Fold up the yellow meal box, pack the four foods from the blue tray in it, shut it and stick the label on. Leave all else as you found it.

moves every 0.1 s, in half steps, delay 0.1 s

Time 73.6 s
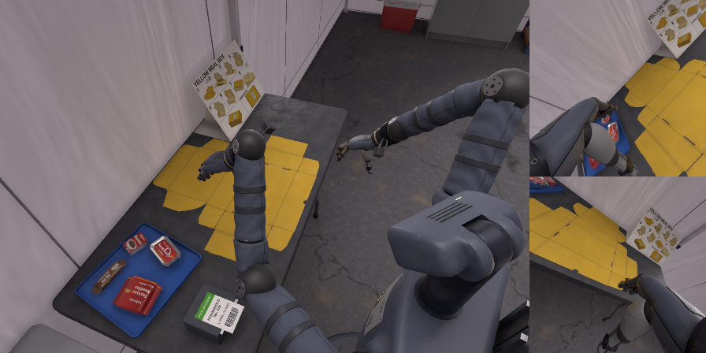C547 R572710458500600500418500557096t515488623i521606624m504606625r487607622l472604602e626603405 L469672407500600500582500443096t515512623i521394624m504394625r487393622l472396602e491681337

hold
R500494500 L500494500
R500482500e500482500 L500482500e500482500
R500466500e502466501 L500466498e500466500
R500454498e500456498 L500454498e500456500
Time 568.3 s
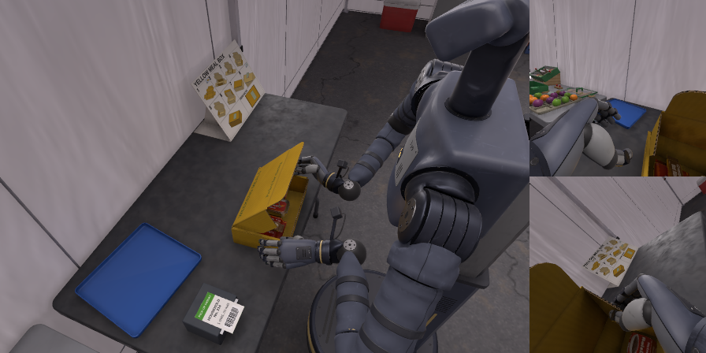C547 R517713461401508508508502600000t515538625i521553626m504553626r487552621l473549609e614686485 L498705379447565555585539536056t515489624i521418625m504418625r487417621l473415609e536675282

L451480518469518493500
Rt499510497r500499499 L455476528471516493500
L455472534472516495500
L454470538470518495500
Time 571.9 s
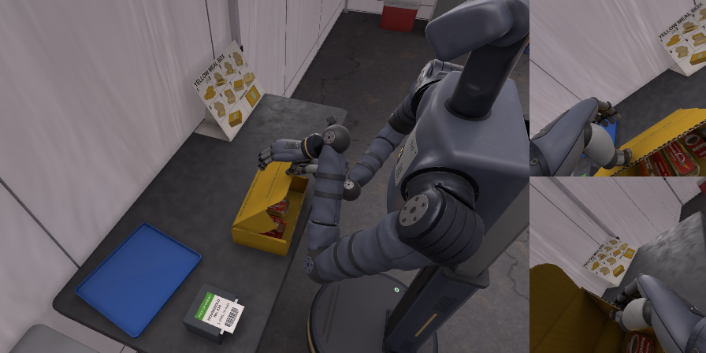C547 R518714461401509508508502600000t514538625i521553626m504553626r487553621l473549609e614686485 L505679425472596509591529470055t515488624i521418625m504418625r487417621l473415609e534691351

L513518495e529516491
L511520495t500503500e528516489
Rt502509497i500495498 L509522496t500504500e528516489
L510522498t500506500e528516489
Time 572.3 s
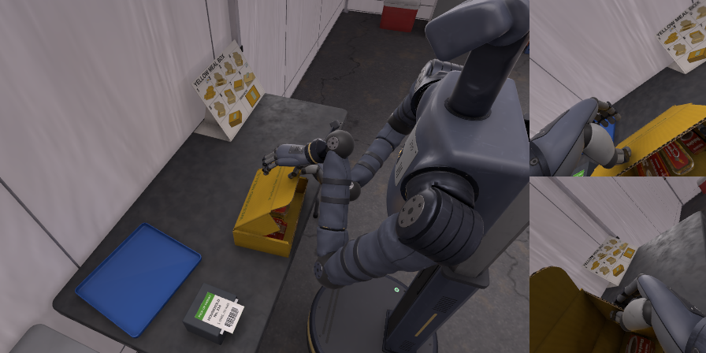C547 R518714461401509508508502600000t513538625i520552625m505553625r487554621l473549609e614686485 L508682424473596509591529471052t515485624i521418625m504418625r487417621l473415609e540694349

L508524498e530514486
Rt504511497 L506526499t500508501e527512485
L503528497t500509501e518510483
L501528498e512508481
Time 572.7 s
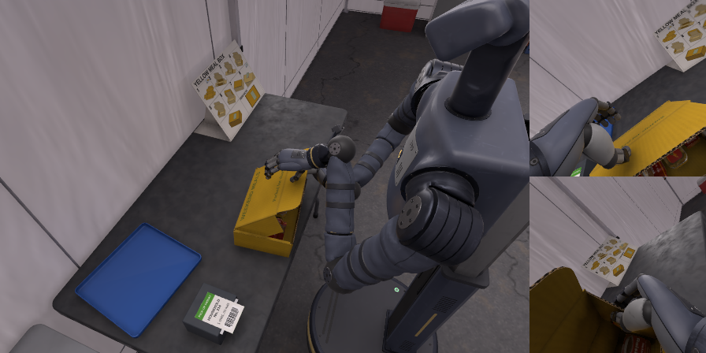C547 R518714461401509507508503600000t512537625i521551625m505552625r487553621l473549609e614686485 L509686424473596509591529471052t515485624i521418625m504418625r487417621l473415609e545695348

Rt506511497i500497499 L500528500t499509500e508506482
Rt507511497 L498526500e504506484
Rt507512496 L496524501
Rm499497499 L496520501
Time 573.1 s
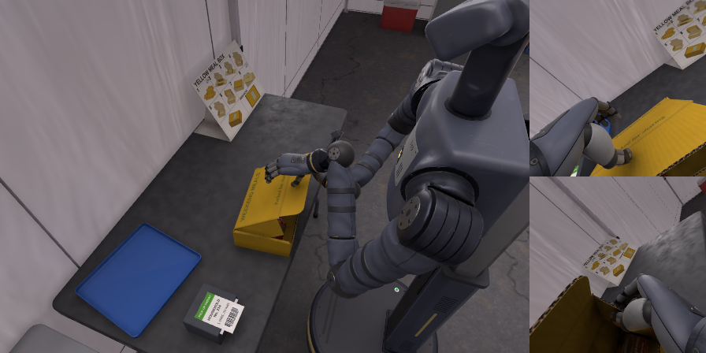C547 R517714461401509508508502600000t512537625i521551625m505552625r487553621l473549609e614686485 L509690424473596509591529471056t515489624i521418625m504418625r487417621l473415609e546696346

L496518501
L496518499
hold
hold
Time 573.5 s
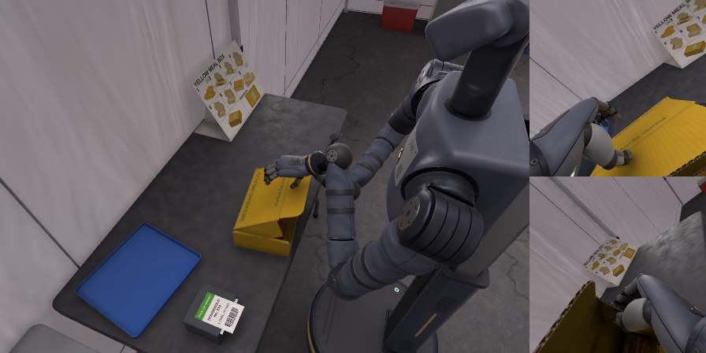C547 R517714461401509508508502600000t513537625i521551625m503552625r487553621l473550609e614686485 L508692425473596509591529471057t514490624i521418625m504418625r487417621l473415609e546697345

Lt500505500
R500498500500500500500
L500506500t501510500i500496500m500495500r500496500l500495500
L496496499500494502500t501518499i500489500m500489500r500489500l499490498
Rt507512496m501498499l499499500 L490482500500488502500t501520499e483490521
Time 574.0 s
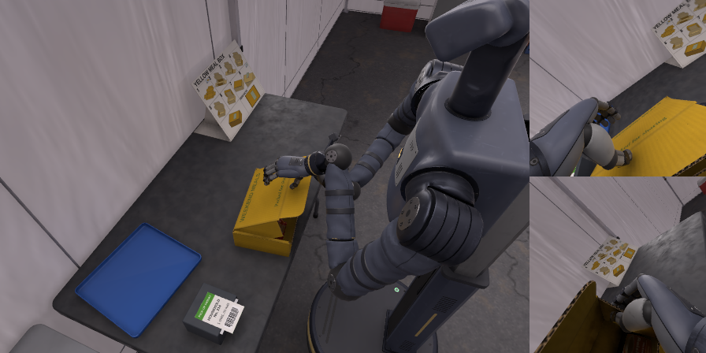C547 R517714461401509508508502600000t513537625i521551625m503552625r487553621l472550610e614686485 L508692425473596509592529472065t515493625i521413625m504413626r487413622l473410609e546697345

L490476502500490500500t500518498e468486522
R500498500 L493474504e467484516
R498494500500500500500 L497472503e464482513
R498490500500500502500 L499470502t500503499e457478511
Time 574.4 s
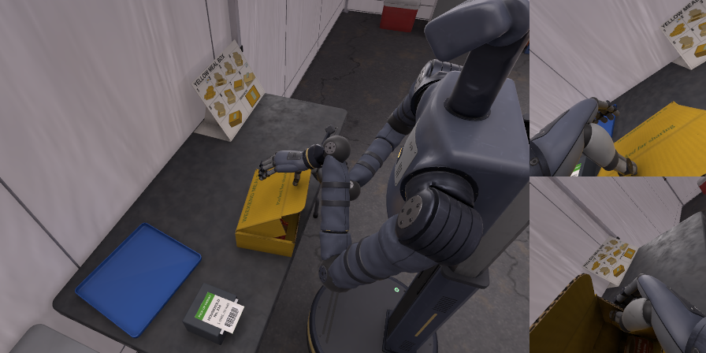C547 R517713461401509508508502600000t515538624i521552625m504552625r487553621l471549610e614686485 L506687425472596507593529476086t515508624i521407625m504407625r487406621l472405607e541694349

R496488499 L498470500t500500499e456478513
R494486500500500502500m500497499l501499499 L496468501t500498500e467480516
R494484500 L495468503t500497500e469478516
R492484500501500504500 L495470503t500496501e464474513
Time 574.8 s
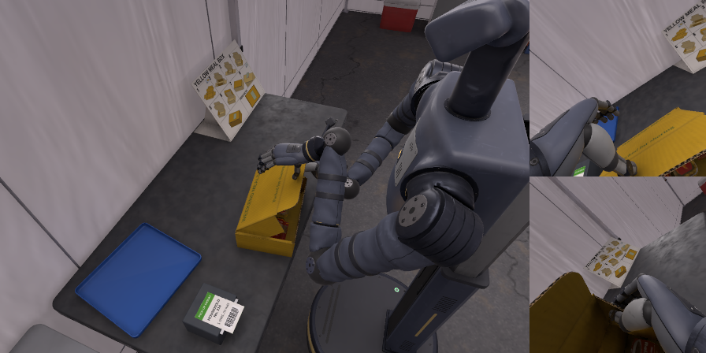C547 R516710461401508508508502600000t516538624i521552625m504552625r487553621l472549609e613686485 L505681426472596507593529476085t515506623i521407625m504407625r487406621l472405607e533690352

R492486500 L496474501t500496501e472480513
R492488500t502511497i499495498l501501500 L498478500t500496501e487488514
R494490501499500502500 L499484502e497494513
R496492501499500504500 L501490504t500498500e502498510
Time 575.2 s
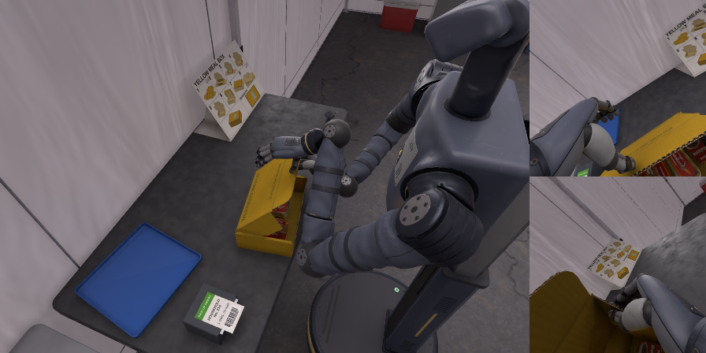C547 R514707462401506508508501600000t516538625i521552625m504552625r487553621l472549609e612686486 L504675426472596508593529476078t515500625i521407625m504407625r487406621l472405607e527686355

Le506500507
R498496500 L504500501t500501500
hold
hold
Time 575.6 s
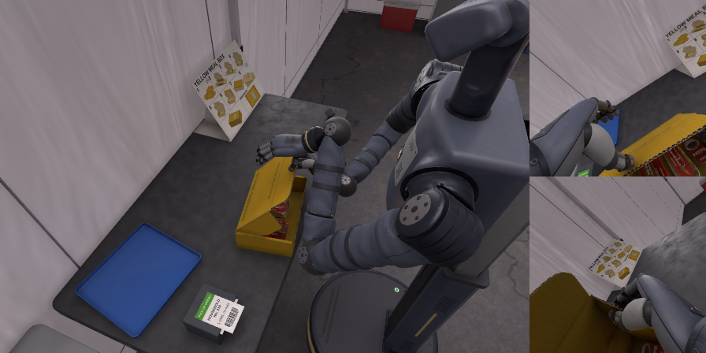C547 R514707462400505508508501600000t516538625i521552625m504552625r487553621l473550609e612686486 L505674427472596507593529476076t515498625i521407625m504407625r487406621l472405607e528686356

Lt500503500
Lt500503499
Rt502515495i500494498r501499500l501500500 Lt501504499
Rt503525490i499489496m501494498r501498499
Rt504533484i499485493m501492496r501497499l501499500
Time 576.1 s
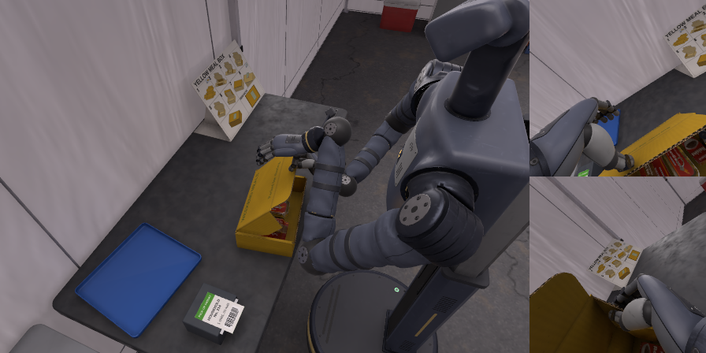C547 R514707462400505508508501600000t516538625i521552625m504552625r488553621l473550609e612686486 L505675427472596507593529476077t514498624i521407625m504407625r487406621l472405607e528686356

Ri499484493 Lt501504500
Rm500491496
Rm500491496l501498499
Rt505532484i502484493
hold
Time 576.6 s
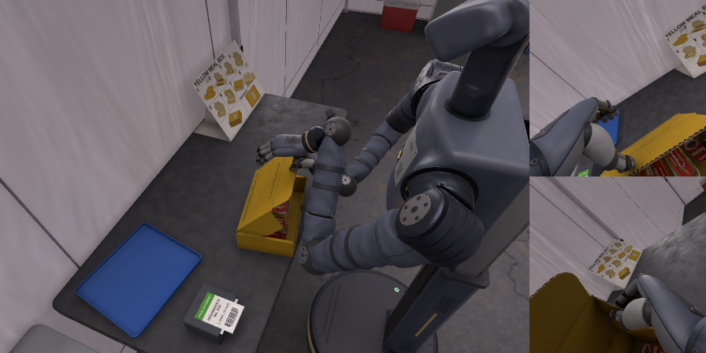C547 R514707462400505508508501600000t515539625i517551625m504552625r488552621l472550609e612686486 L505675427472596507593529476078t515500624i521407625m504407625r487406621l472405607e528686356

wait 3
R500502500
Lt499502499
hold
Rm501492496l500499500
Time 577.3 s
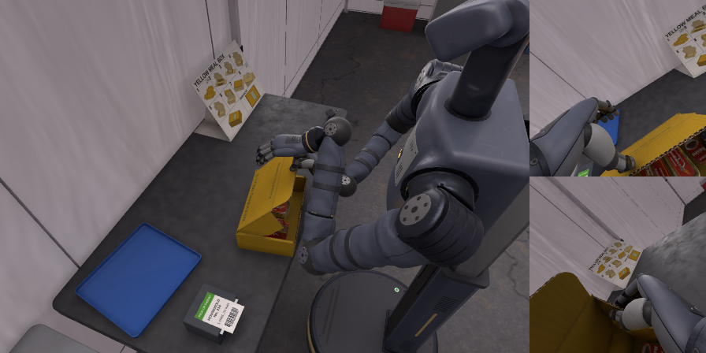C547 R514707462400505508508501600000t515539625i518551625m503552625r488552621l473550609e612686486 L505675427472596507593529476078t515500624i521407625m504407625r487406621l472405607e528686356

hold
hold
L503502497t500501500
L509506496
Ri502483492l501498499 L512512497
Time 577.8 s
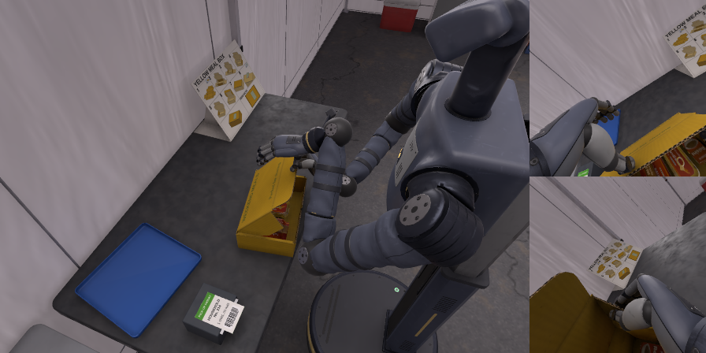C547 R514707462400505508508501600000t515539625i518551625m503552625r488552621l472550609e612686486 L505675426472596508593529476078t515500624i521407625m504407625r487406621l472405607e528686356

R500498500498500500500 L512516497t499502500
L512518497e501504489
Rt505533484i500484493 L512520497e499502488
L510520498e507508488
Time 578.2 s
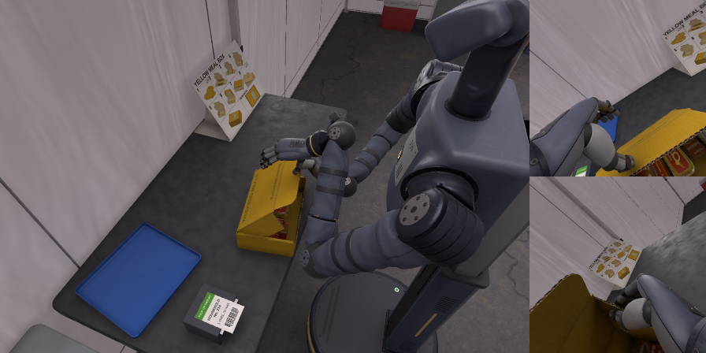C547 R514707462400505508508502600000t515539625i519551625m503552625r488552621l471550609e612686486 L508678426472596508593529476076t515498624i521407625m504407625r487406621l472405607e529687354

Ri499486494r500498499 L508522498t500504500e520514489
Rt503533484i495491496 L508522498499500502500e524516490
L506522499e524516490
Rt504533483i496489495l505497499
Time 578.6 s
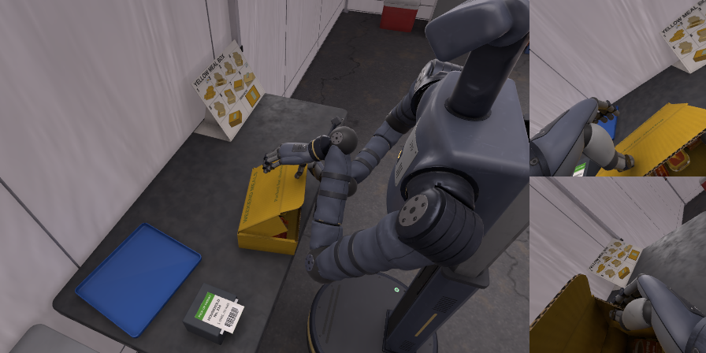C547 R514707462400505508508502600000t515539625i522551625m503552626r488553621l470550609e612686486 L509682426472596507593529476076t515498625i521407625m504407625r487406621l472405607e532689352

Ri498486494l506497499 Lt500505500
L500504500
hold
R500498500i500485493m501490495l506496498 Lt500505499
R500502502500498498500 L502502500
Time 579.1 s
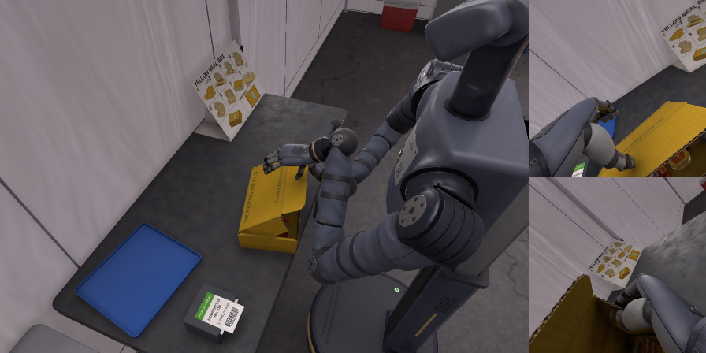C547 R514707462400505508508502600000t514539624i520551625m503552626r488553621l471551610e612686486 L510683426472596507593529476077t515499625i521407625m504407625r487406621l472405607e534690352

R500504502500496498500 L504500501500498500500e488494501
R501508504498494499500t505532484i498487494m502491495l505497498 L505496503e483490504
R501512506498494499500 L507494502500498502500t499505499e489492507
R502512508500492498500 L509496504500496500500e507500513
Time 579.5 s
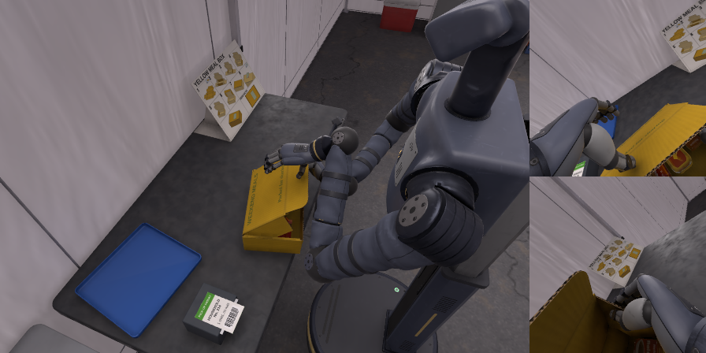C547 R514709462400505504505502600000t514539624i520551625m503552626r488553621l472550609e612685487 L510682426472596507593529477078t516500625i521407625m504407625r487406621l472405607e532689353

R503512505500492498500i500484493l504500499 L510498506t498504499e520506516
R504514507500492498500 L512500507e520506514
R504516507500490498500 L513502509
R501514506498490499500i494489495r500499500l500501500 L508504508
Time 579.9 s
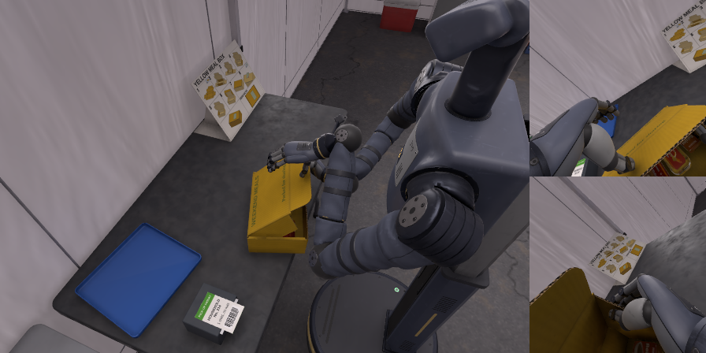C547 R515712464400506497497501600000t517539625i527550625m503552625r488552621l475551608e614682490 L513682428472596506593529479080t514502624i521407625m504407625r487406621l472405607e535690356

R501514504500492498500 L506506507t500501500
R499514504500494498500 L505506505t501499500
R499512504i497486494m502490495r500496498 L503504505t501497501
R499508504500498498500
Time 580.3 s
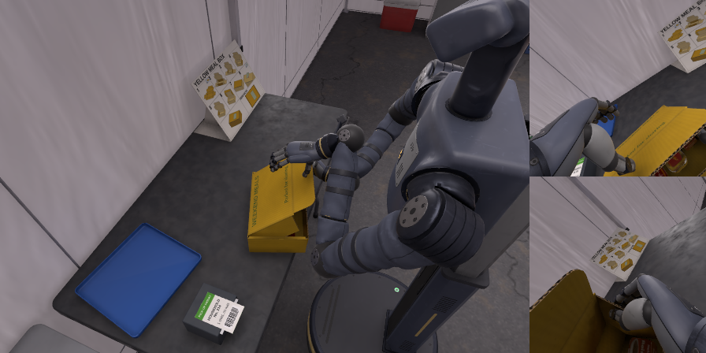C547 R515714464400506493493502600000t516540624i522552626m503553626r487554622l474552609e615681492 L514683429472596506593529479081t514503624i521407625m504407625r487406621l472405607e536690356

Rm501489494l499501500
Lt500499500
hold
hold
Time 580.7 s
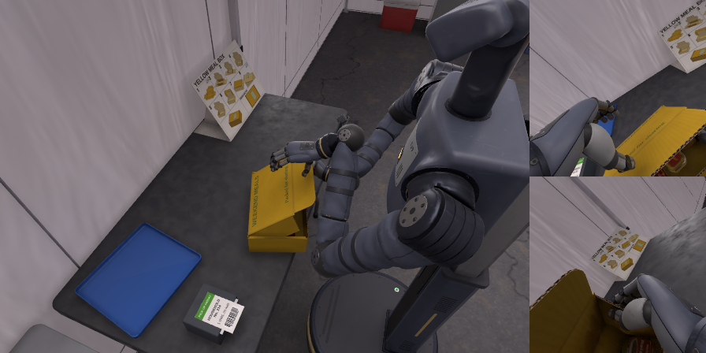C547 R515714464401506492492502600000t517539624i526551626m503552626r487553621l473553609e615680492 L514683429472596506593529479078t515500625i521407625m504407625r487406621l472405607e536690356

L504498499500500502500
L507494496501500504500
L513490495501500506500e512504499
L517488494502502508500e520508499
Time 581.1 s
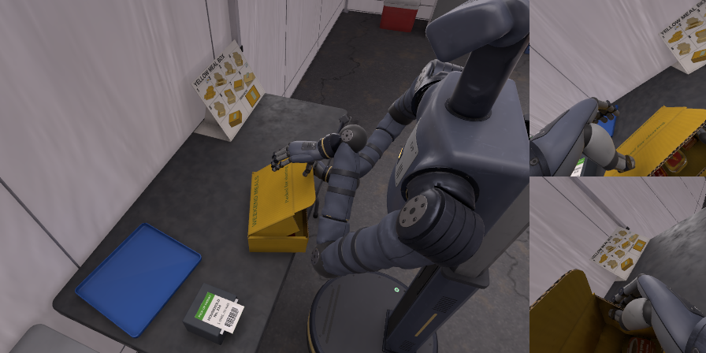C547 R515714464401506492492502600000t517539624i526551626m503552626r487553621l473553609e615680492 L515682428470595507593531479078t515500624i521407625m504407625r487406621l472405607e536690356

Rt501532484i494485493r501496498 L523488494502502510500e520508499
L526488496501502512500e516508498
L528490497501504512500e514506499
L527494500502504510500e512506497
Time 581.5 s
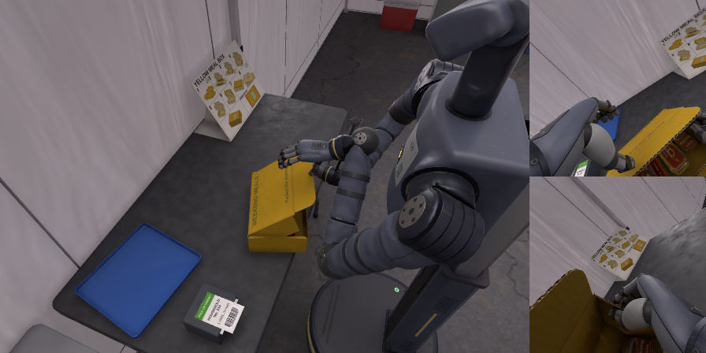C547 R515714464401506492492502600000t517539624i526551626m503552626r487553621l473553609e615680492 L520679427463592509590538478078t515500624i521407625m504407625r487406621l472405607e540692356

L523500500502502510500
L518508500502502508500
Ri494484492 L512512499501500504500
L504512501500500502500
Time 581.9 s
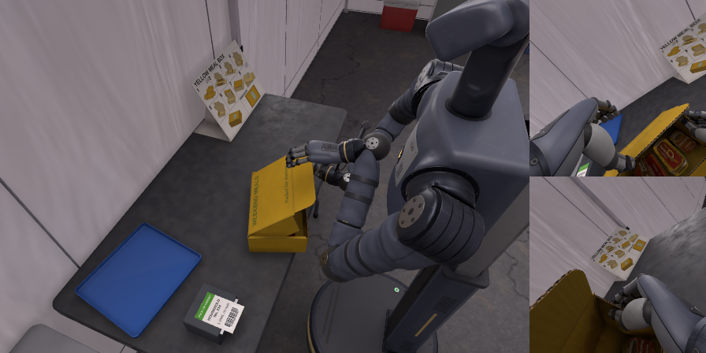C547 R515714464401506492492502600000t517539624i526551626m503552626r487553621l473553609e615680492 L525679427457589511586545477078t515500624i521407625m504407625r487406621l472405607e542693355

R498504500500502498500 L492514500e489500488
R496504501i500485493m502488493 L481514497e477496483
R494502500500504498500 L476510496500502498500
R493502496500506498500 L476504494t500498500
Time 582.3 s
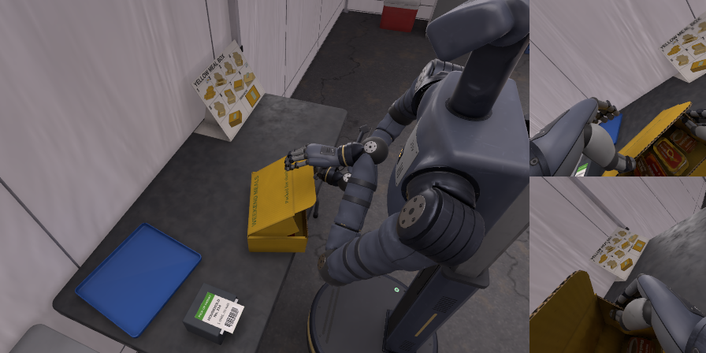C547 R514714464400506494494502600000t515540624i517551625m505552625r487553621l473553609e614681491 L523682426457589512586545477079t515501624i521407625m504407625r487406621l472405607e540693351

R493502496500506498500t503531484m500489494e487510491 L475500492500504498500t500498500
R493502496500506500500e485508491 L473500490500504498500e501506481
R493502496498508500500 L470502489500504498500t500497501e516512480
R492500494498508499500 L468504489500504498500t499496501e521512478
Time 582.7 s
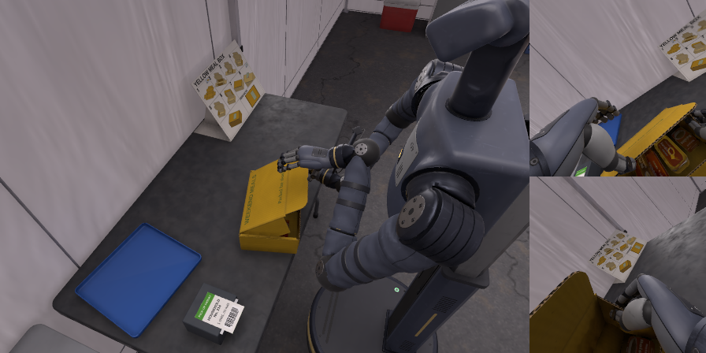C547 R513714464400506498498501600000t515539624i517551625m505552625r487553621l473553609e612682490 L518682425459590512587543475080t516502624i521407625m504407625r487406621l472405607e539693349

R491500496500508498500 L469502491500504498500e524512482
R491502496500508500500 L469504491500504498500t499495500e523510486
R491502496500508500500 L471504493500504498500t499495500e511506485
R493502496500506498500 L473502492
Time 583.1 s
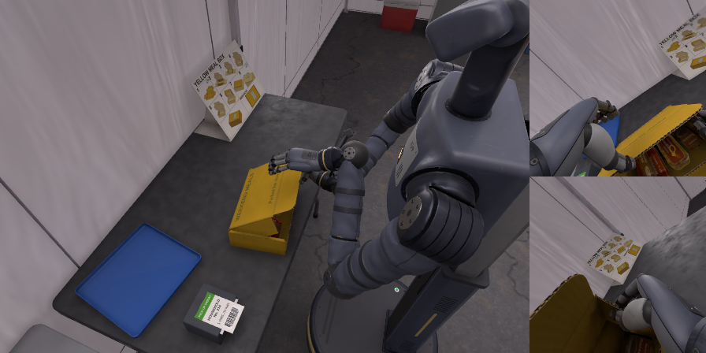C547 R511714463400506504505501600000t515539624i517551625m505552625r487553621l473553609e610685486 L512682423462591513587540471079t515500624i521407625m504407625r487406621l472405607e544696345

R493502496498504499500 L474502494500502500500
R493502496498506500500 L476502496500502498500
R495502497 L481502497498502499500
R498502499500502500500 L485502498t500496501
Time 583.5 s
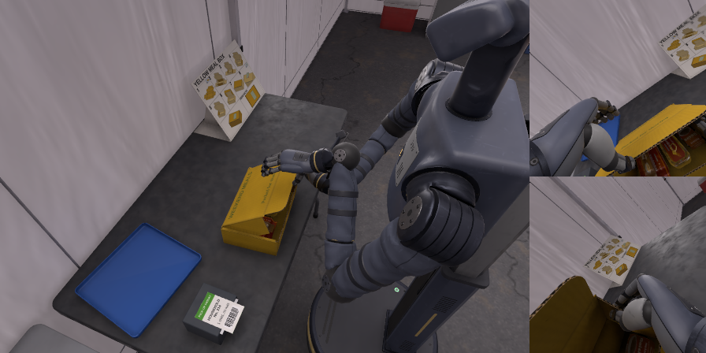C547 R510714462401507509509502600000t515539624i517551625m505552625r487552621l473553609e608688483 L507682421464592513587539469079t515500624i521407625m504407625r487406621l472405607e542696343

L490502500
Lt500495501
hold
Lt499493501
hold
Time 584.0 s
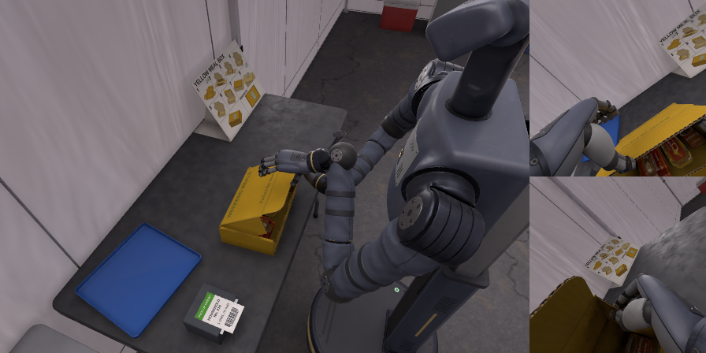C547 R510714462401506510510502600000t515539624i517551625m505552625r487552621l473553609e607688482 L506682421464592513587538469080t515501624i521407625m504407625r487406621l472405607e541695343

Rt502532484i502484493 L500500500
L502496501500500500500
Ri500485494 L497490505500500498500
Ri495490496 L491488506499500496500
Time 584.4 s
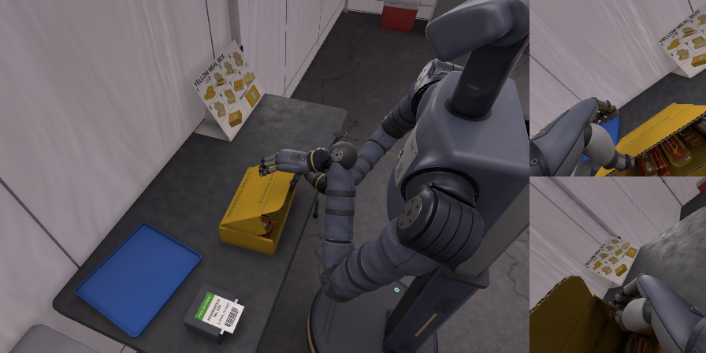C547 R509714462401507510510502599000t516539625i526550625m505552625r488552621l473553609e607688482 L506682421464593512587538469076t514498625i521407625m504407625r487406621l472405607e541695343

L485496506499500494500t500498500
Ri501484493 L484504508499500494500t501503499
Ri500485493 L485508508499500496500t501504499
L493514506499500496500
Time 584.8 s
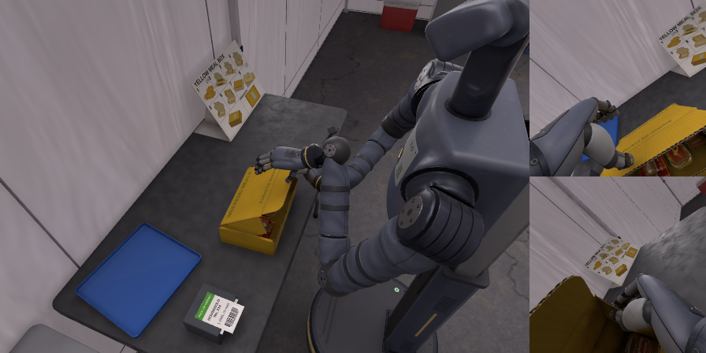C547 R510714462401507510510502599000t515539624i521551626m505552625r487552621l473553609e608688482 L503682423468594511589534469076t515497625i521407625m504407625r487406621l472405607e540694346

Ri498487494 L501520504499500496500t500502500
Ri493492496 L509522502499500496500
L512520499t500501500
Rt503532484i498487494 L510522498t500502500
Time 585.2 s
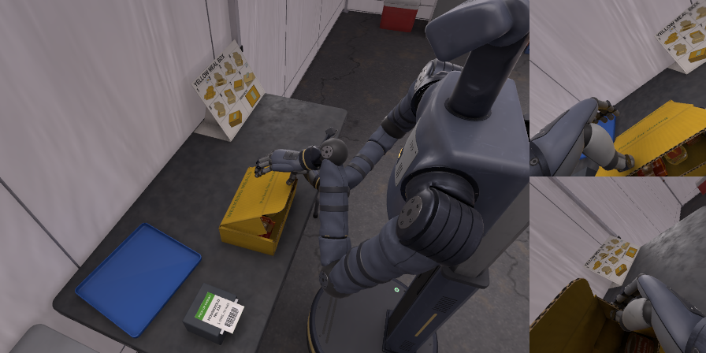C547 R510714462401507510510502600000t514539624i521552625m505552625r487552621l473553609e608688482 L504685424471595511590531468076t515498625i521407625m504407625r487406621l472405607e541695346

L508522498
L508522500t500503500
L506522499
Rt505532484i499485494 L503522497
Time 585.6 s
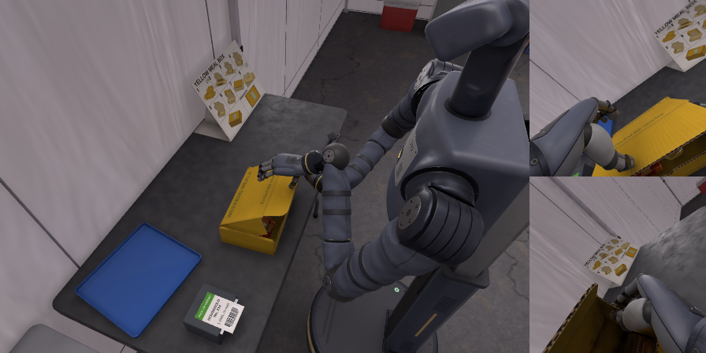C547 R510715462401507510510502600000t513539624i520552625m505552625r487552621l473553609e608688482 L505689423471595511590531468077t514499625i521407625m504407625r487406621l472405607e543696343

L501522498t501502500
L501520498
Rt508532484i503483492
L500508498
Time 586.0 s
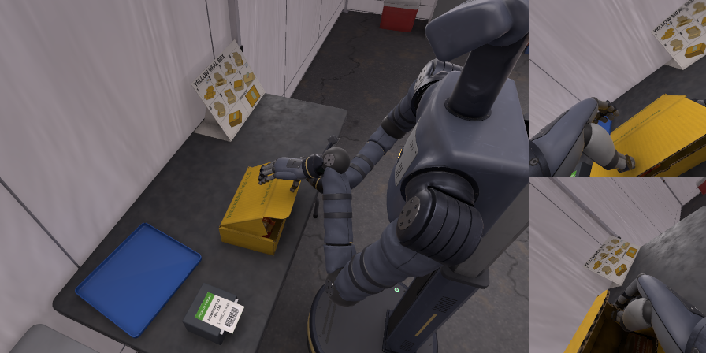C547 R510715462401507510510502600000t511539624i517551625m505552625r487552621l473553609e608688482 L506692423471595511590531468078t515500625i521407625m504407625r487406621l472405607e544697341

Lt501501499
Ri501486494
L500506500498500500500
L500510500498498499500
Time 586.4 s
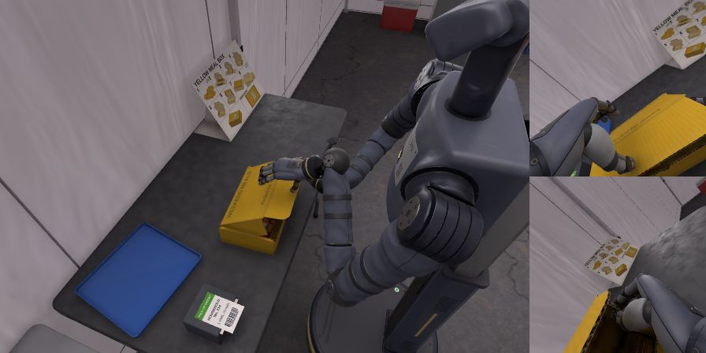C547 R510715462401507510510502600000t513539624i523551625m505552625r487552621l473553609e608688482 L506693423472595510590530468079t515501624i521407625m504407625r487406621l472405607e544697341

Rt507532484i497489495 L500516500499498496500
L499520502498500492500
L496524501496500491500t501500501
Rt508532484i499486494 L496526501496500491500t501499501
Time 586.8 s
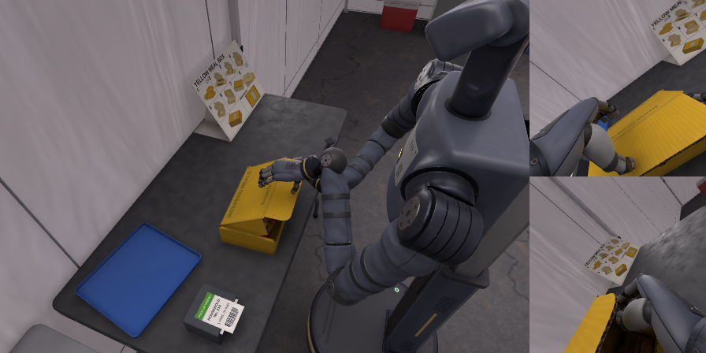C547 R510715462401507510510502600000t513539624i520552625m505552625r487552621l473553609e608688482 L506695423477597509591525468079t515501624i521407625m504407625r487406621l472405607e545697342

L496526499498500490500
L494524500498500492500
Rt509533484i498487495 L494522501496500493500
L494518501497500495500t500499500
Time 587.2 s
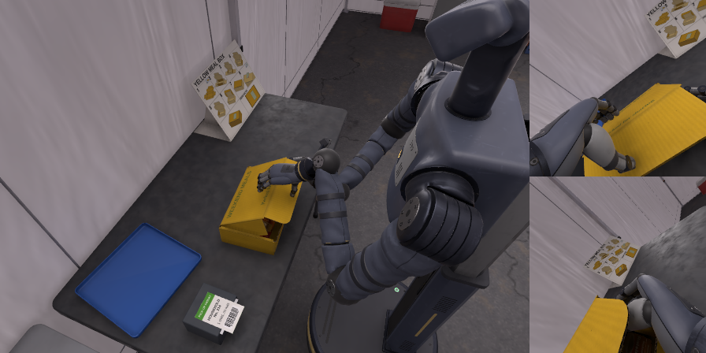C547 R510715462401507510510502600000t513539624i522551625m505552625r487552621l473553609e608688482 L505700423484598506593517467079t515501624i521407625m504407625r487406621l472405607e545697342

R500498500 L497516503
L498510500500498500500t500498500
Ri499486494
hold
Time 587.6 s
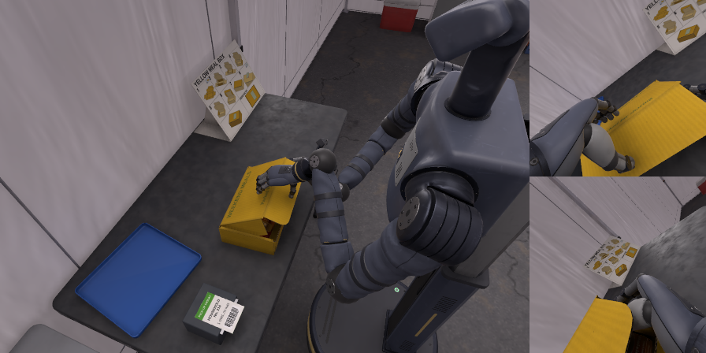C547 R509715462401507510510502600000t513539624i520551626m505552625r487552621l473553609e608688482 L505702424487599505594514468078t514500624i521407625m504407625r487406621l472405607e545697343

L500504500
Rt507525489i500489496m500491496r500498499
Rt503509498i500496499m500497499r500499500
Rt500499500i500501500m500501500r500501500l500501500 Lt502499501
R502498501t500498500i500505501m500502500r500502500l500502500
R505498503t500498500i500506501m500503500r500504500l500504500
